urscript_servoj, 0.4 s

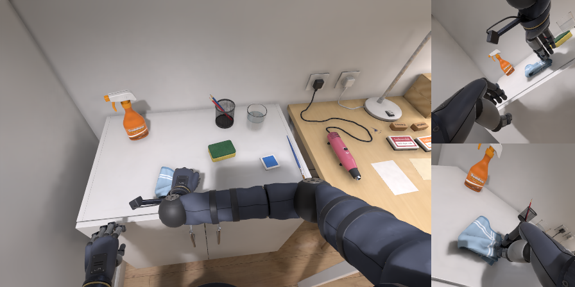R joints 45 7 -92 91 -6 -90 98, 482 58 796, 24 -3 -97, 96 -14 24, 0, tips 14 40 126, 22 50 126, 3 49 126, -13 47 122, -28 49 110. L joints -46 5 0 122 -46 -7 51, 336 236 796, 56 3 -83, -83 -4 -56, 31, tips 15 -24 124, 21 -70 125, 4 -70 125, -13 -70 121, -28 -72 109. Torso joints 738. Camera 126 -9 1444, 63 -7 -77, -11 -99 0
servoj([0.7852, 0.1155, -1.6053, 1.5816, -0.1019, -1.5756, 1.7098]) # right
rq_move(255) # right
set_thumb([0.014, 0.040, 0.126]) # right
set_index([0.022, 0.050, 0.126]) # right
set_middle([0.003, 0.049, 0.126]) # right
set_ring([-0.013, 0.047, 0.122]) # right
set_little([-0.028, 0.049, 0.110]) # right
servoj([-0.8112, 0.0792, 0.0036, 2.1250, -0.8066, -0.1161, 0.8898]) # left
rq_move(174) # left
set_thumb([0.015, -0.024, 0.124]) # left
set_index([0.021, -0.070, 0.125]) # left
set_middle([0.004, -0.070, 0.125]) # left
set_ring([-0.013, -0.070, 0.121]) # left
set_little([-0.028, -0.072, 0.109]) # left
set_torso([0.738])

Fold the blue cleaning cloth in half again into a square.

servoj([0.7723, 0.0994, -1.6282, 1.5401, -0.1457, -1.5630, 1.7299]) # right
set_thumb([0.016, 0.058, 0.120]) # right
set_index([0.020, 0.040, 0.122]) # right
set_middle([0.004, 0.043, 0.123]) # right
set_little([-0.028, -0.073, 0.109]) # left
